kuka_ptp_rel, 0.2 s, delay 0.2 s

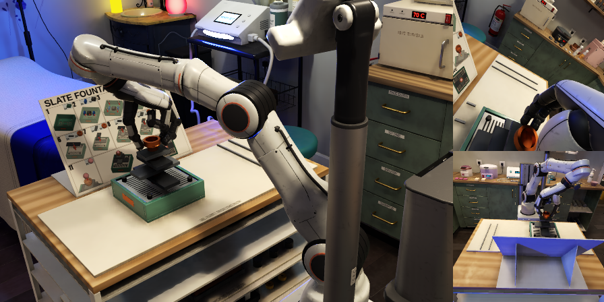R joints -19 28 57 -94 149 54, 623 69 187, 1 0 -100, -24 -97 0, 47, tips 20 32 177, 34 100 178, 9 100 177, -15 61 80, -31 60 72. Torso joints 350. Base. Camera -448 727 740, 68 -59 -43, -67 -74 -5

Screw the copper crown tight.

PTP_REL {A1 -0.54, A2 -3.95, A3 5.57, A4 7.20, A5 -11.52, A6 2.64}
GRIP(47.9)
SET_index({index_x -1.0, index_y -0.4, index_z 0.0})
SET_ring({ring_x 0.1, ring_y -2.6, ring_z 6.8})
SET_little({little_x 0.0, little_y -0.7, little_z 2.3})
